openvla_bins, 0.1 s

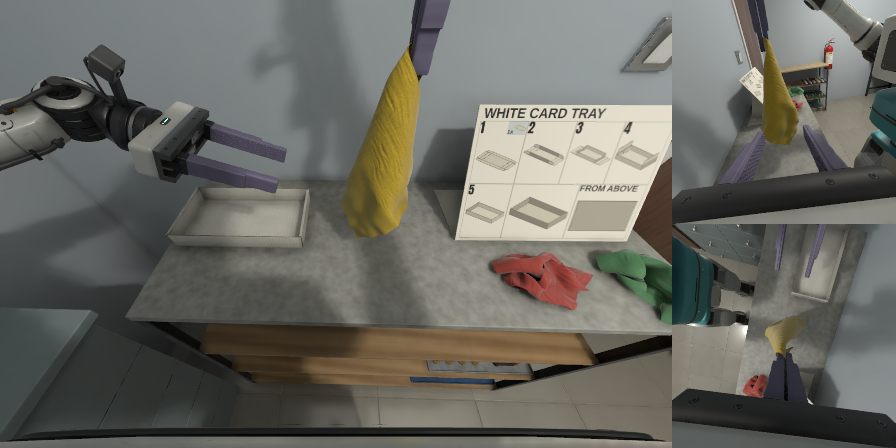R 99 -196 277, 0 66 75, -6 -75 66, 2. L -99 -90 370, 94 23 25, -1 75 -66, 70. Base. Head 0 49. Camera 1353, 0 -66 -75

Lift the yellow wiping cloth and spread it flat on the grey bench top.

128 128 128 128 117 116 0 128 128 128 128 128 128 140 128 128 128 128 128
